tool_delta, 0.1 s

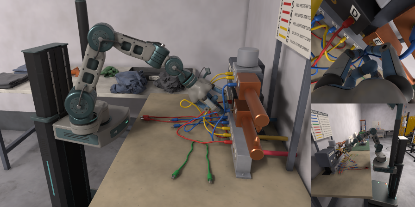R 250 440 994, 71 70 -7, -10 0 -100, 3, tips 0 -11 161, 26 0 157, 0 11 157, 23 0 98. Base. Camera 601, -1 38 93, 100 2 0

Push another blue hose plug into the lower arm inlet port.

R501502500500501501497t500515490i499500500m500488494r500500501 B500500500
